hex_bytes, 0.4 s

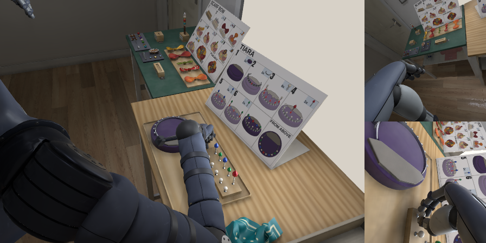R 80 697 653, 35 94 3, 5 -5 100, 4, tips 15 38 124, 23 58 125, 6 57 125, -10 40 62, -21 40 56. L -543 331 875, 0 100 0, -63 0 -78, 96, tips 15 12 123, 21 -106 124, 4 -106 125, -13 -107 122, -28 -104 102. Base. Camera 738, 0 66 75, 100 -1 0

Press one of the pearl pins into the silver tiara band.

7DF80F77C800800800FFF8008008008008008008008008008018057E17FB8067D8800800800800800800000800800800800800800800800800800800800800800800800800800
